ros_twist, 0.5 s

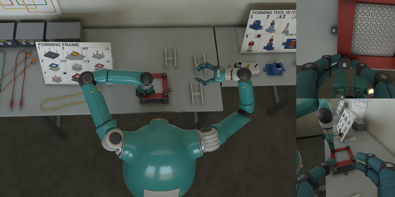R 399 -216 321, 23 86 -45, 97 -24 4, 40, tips 0 -29 146, 12 28 146, -12 28 146. L 368 63 103, -1 1 -100, 1 -100 -1, 18, tips 0 18 145, 12 -17 146, -12 -17 147. Base. Camera -236 134 1784, 32 -5 -94, -4 -100 4

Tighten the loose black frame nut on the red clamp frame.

right_twist: {linear: {x: 0.000, y: 0.000, z: 0.000}, angular: {x: 0.00, y: 0.00, z: 0.00}}
right_gripper: {position: 0.040}
right_thumb: {thumb_x: 0.000, thumb_y: 0.000, thumb_z: 0.000}
right_index: {index_x: 0.000, index_y: 0.000, index_z: 0.000}
right_middle: {middle_x: 0.000, middle_y: 0.000, middle_z: 0.000}
left_twist: {linear: {x: -0.005, y: 0.003, z: 0.000}, angular: {x: -0.02, y: 0.02, z: -2.23}}
left_gripper: {position: 0.003}
left_thumb: {thumb_x: 0.000, thumb_y: 0.000, thumb_z: 0.000}
left_index: {index_x: 0.000, index_y: 0.000, index_z: 0.000}
left_middle: {middle_x: 0.000, middle_y: 0.003, middle_z: -0.002}
cmd_vel: {linear: {x: 0.000, y: 0.000}, angular: {z: 0.000}}
